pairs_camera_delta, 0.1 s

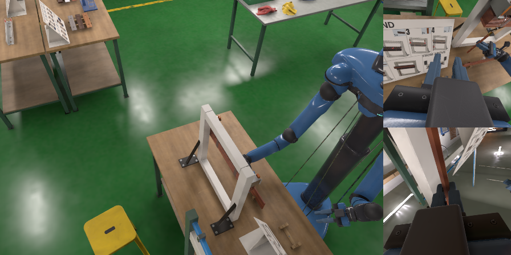R 317 355 1650, -10 67 -73, 99 10 -4, 11. L 587 416 1333, -85 25 47, 1 -87 49, 25. Base. Camera 2521, 3 -64 -77

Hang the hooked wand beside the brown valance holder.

R: position x=+0 y=-1 z=+1 grip=+17 | L: position x=+0 y=+0 z=+0
